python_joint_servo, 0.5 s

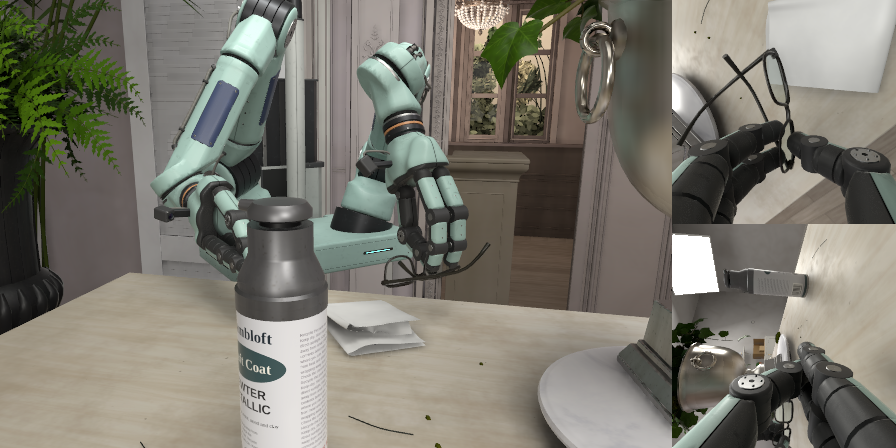R joints -30 41 -76 133 -11 -94 -120, 651 -411 111, 98 6 -17, -17 -1 -99, 0, tips 0 20 173, 15 24 191, -15 24 191. L joints -37 63 3 49 -58 71 25, 760 -182 90, 48 -4 -88, -87 9 -48, 1, tips 0 15 176, 15 -8 178, -15 -9 177. Torso joints 426. Camera 1300 -670 294, -84 50 -22, 51 86 0
right.servo_j([-0.524, 0.715, -1.327, 2.315, -0.192, -1.632, -2.100])
right.gripper.move(0.000)
right.move_thumb(0.000, 0.020, 0.173)
right.move_index(0.015, 0.024, 0.191)
right.move_middle(-0.015, 0.024, 0.191)
left.servo_j([-0.638, 1.099, 0.057, 0.850, -1.017, 1.232, 0.434])
left.gripper.move(0.001)
left.move_thumb(0.000, 0.015, 0.176)
left.move_index(0.015, -0.008, 0.178)
left.move_middle(-0.015, -0.009, 0.177)
torso.move(0.426)

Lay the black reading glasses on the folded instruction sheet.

right.servo_j([-0.525, 0.715, -1.327, 2.316, -0.191, -1.633, -2.101])
right.move_thumb(0.000, 0.044, 0.152)
right.move_index(0.015, 0.020, 0.191)
right.move_middle(-0.015, 0.021, 0.191)
left.servo_j([-0.633, 1.145, 0.185, 0.848, -1.006, 1.205, 0.245])
left.gripper.move(0.000)
left.move_thumb(0.000, 0.010, 0.175)
left.move_index(0.015, -0.005, 0.176)
left.move_middle(-0.015, -0.006, 0.176)
